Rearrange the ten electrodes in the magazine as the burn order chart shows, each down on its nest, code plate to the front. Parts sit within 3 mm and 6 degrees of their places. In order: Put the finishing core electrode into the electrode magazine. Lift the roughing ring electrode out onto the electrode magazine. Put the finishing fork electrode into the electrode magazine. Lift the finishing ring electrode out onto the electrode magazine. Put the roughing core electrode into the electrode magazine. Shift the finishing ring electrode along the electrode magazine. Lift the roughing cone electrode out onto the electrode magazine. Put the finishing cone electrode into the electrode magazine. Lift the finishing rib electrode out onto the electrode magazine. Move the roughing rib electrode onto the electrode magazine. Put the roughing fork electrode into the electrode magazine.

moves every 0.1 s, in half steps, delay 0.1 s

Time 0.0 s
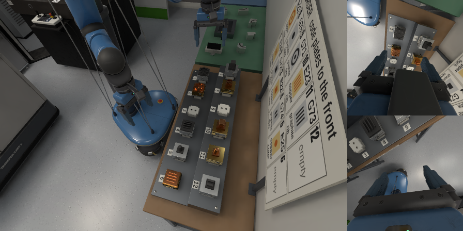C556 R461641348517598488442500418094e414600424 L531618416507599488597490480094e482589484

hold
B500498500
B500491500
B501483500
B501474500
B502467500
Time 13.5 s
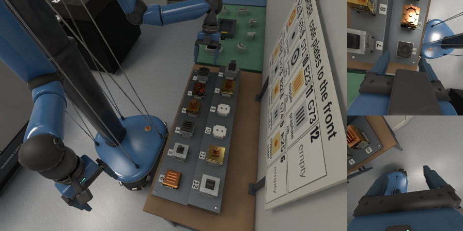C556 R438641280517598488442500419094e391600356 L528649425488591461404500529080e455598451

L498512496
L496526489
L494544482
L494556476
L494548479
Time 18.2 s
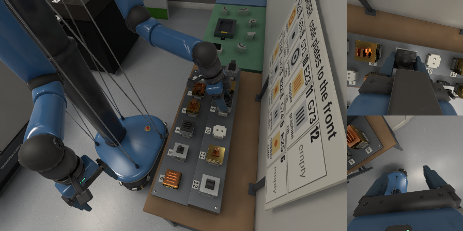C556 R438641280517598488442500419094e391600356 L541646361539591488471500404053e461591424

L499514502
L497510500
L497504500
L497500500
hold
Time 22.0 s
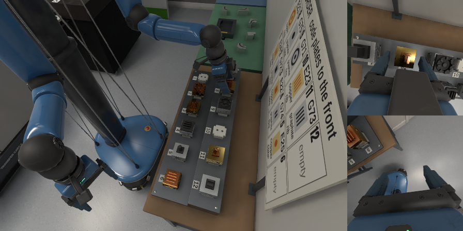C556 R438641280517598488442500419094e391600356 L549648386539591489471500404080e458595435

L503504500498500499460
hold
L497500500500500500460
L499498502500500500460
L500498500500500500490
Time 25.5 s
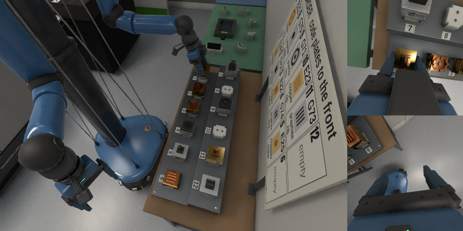C556 R438641280517598488442500419094e391600356 L527656420539591488471500404053e429600453

L497514500
L497512500
L497512500
L497508500
L497502500
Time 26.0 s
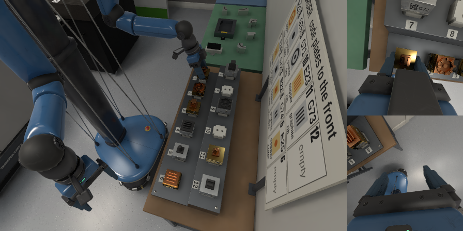C556 R438641280517598488442500419094e391600356 L527662420539591488471500404053e429600453

hold
L497496500
hold
hold
L499500502500500500527
L499498502
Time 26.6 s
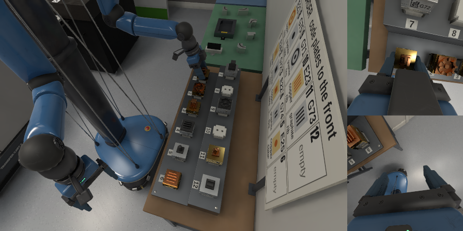C556 R438641280517598488442500419094e391600356 L527662420539591488471500404053e429600453

hold
hold
hold
hold
hold
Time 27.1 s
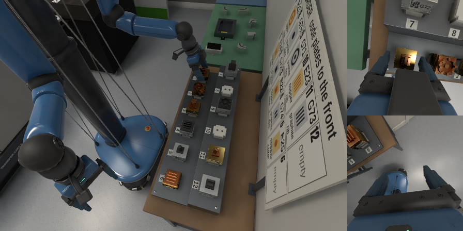C556 R438641280517598488442500419094e391600356 L527662420539591488471500404080e429600453

L498500499
hold
hold
hold
L497492500
L493480502
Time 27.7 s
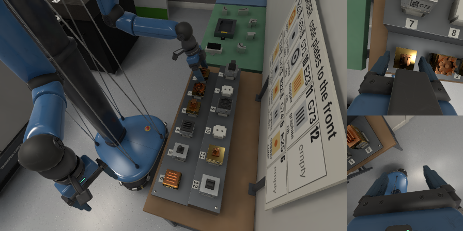C556 R438641280517598488442500419094e391600356 L527662420539591488471500404080e429600453

L483462501
L474448497
L468444479
L464448459
L466464435
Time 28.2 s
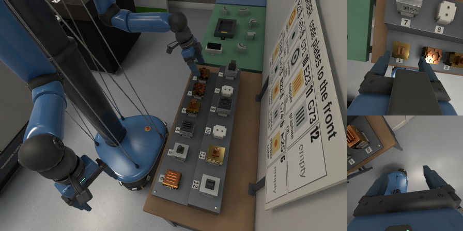C556 R438641280517598488442500419094e391600356 L519648415539591488471500404080e424600456

L472482419
L478496421
L483506433
L491512458
L498514480
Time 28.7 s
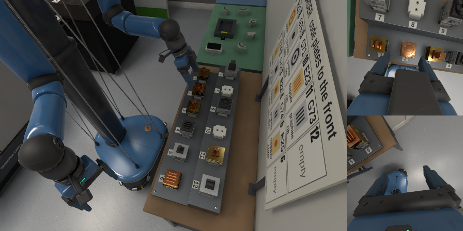C556 R438641280517598488442500419094e391600356 L514648397539591489471500404080e429600455

L500508494
L498502499
hold
L500500500
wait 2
L506512500
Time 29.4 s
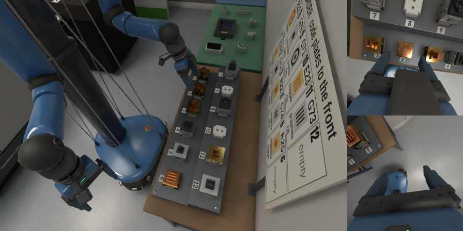C556 R438641280517598488442500419094e391600356 L514649396539591488471500404080e430600454

L513526497
L521542494
L525554492
L518546494
L511528496500500500460
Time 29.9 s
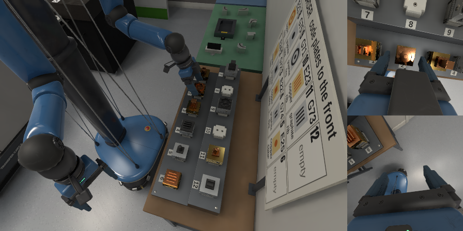C556 R438641280517598488442500419094e391600356 L518659395539591488471500404080e433601452

L504514498500500500460
L501506498500500500460
L500500500500500500460
L500498500500500500460
L500498500500500500490
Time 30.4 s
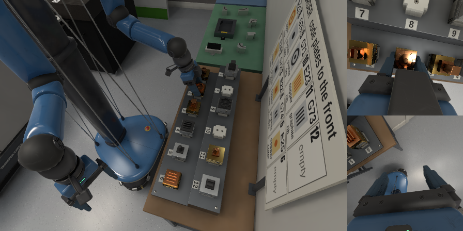C556 R438641280517598488442500419094e391600356 L519662395539591488471500404053e434601450

L500498500500500500490
L500498500500500500490
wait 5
L500488500
L500474500
L507448498
L514428496
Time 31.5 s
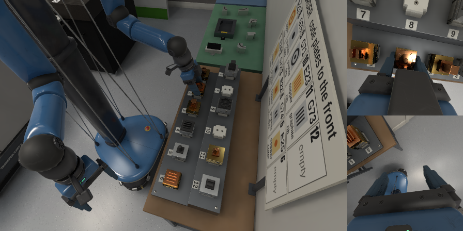C556 R439641280517598488442500419094e391600356 L520659395538592489471500404053e434601450

L537416487
L562422479
L583440473
L593460471
L588476472
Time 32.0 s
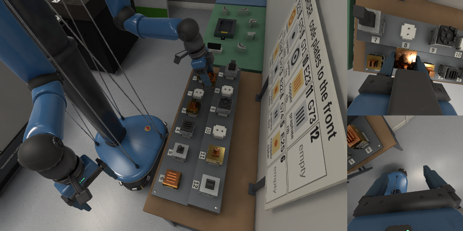C556 R438641280517598488442500419094e391600356 L532643391538592488471500404053e445599443

L573488478
L544500488
L515506494
L500502500
L497496500
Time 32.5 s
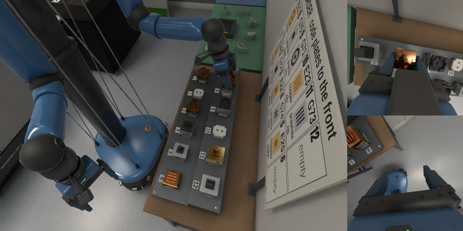C556 R439641280517598488442500419094e391600356 L549642386538592488471500404053e459595435

hold
hold
L497500500
L497508500
L496512502
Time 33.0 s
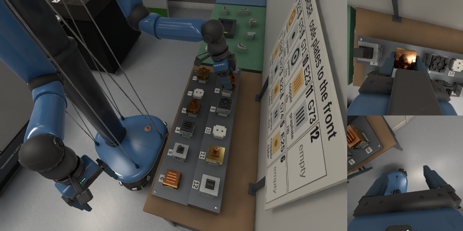C556 R439641280517598488442500419094e391600356 L549644386539592488471500404053e459595435

L497512500
L497514500
L497510500
L497506500
L499502502
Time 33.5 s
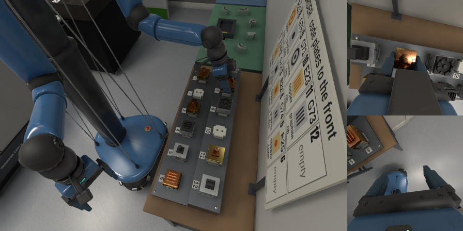C556 R438641280517598488442500419094e391600356 L549648386539592488471500404053e459595435

hold
L497496500
hold
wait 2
L499500502500500500527
L499498502
